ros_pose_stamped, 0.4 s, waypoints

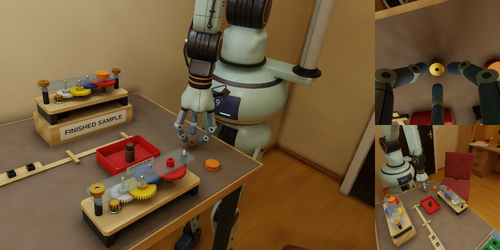R 302 53 38, 0 0 -100, 78 62 -1, 34, tips 0 -25 146, 22 13 146, -22 13 147. Base. Camera 902 434 452, -73 -49 -48, -60 80 10
pose: {position: {x: 0.3017, y: 0.0531, z: 0.0385}, orientation: {x: -0.435, y: -0.900, z: 0.002, w: 0.001}}
gripper: {position: 0.0340}
thumb: {thumb_x: 0.0000, thumb_y: -0.0250, thumb_z: 0.1463}
index: {index_x: 0.0217, index_y: 0.0126, index_z: 0.1462}
middle: {middle_x: -0.0215, middle_y: 0.0125, middle_z: 0.1468}
base: {forward: 0.0000, left: 0.0000, turn_left: 0.000}

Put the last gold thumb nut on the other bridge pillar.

pose: {position: {x: 0.3027, y: 0.0510, z: 0.0168}, orientation: {x: -0.436, y: -0.900, z: 0.003, w: 0.001}}
thumb: {thumb_x: 0.0000, thumb_y: -0.0247, thumb_z: 0.1465}
index: {index_x: 0.0220, index_y: 0.0122, index_z: 0.1462}
middle: {middle_x: -0.0214, middle_y: 0.0125, middle_z: 0.1468}
base: {forward: 0.0000, left: 0.0001, turn_left: 0.000}
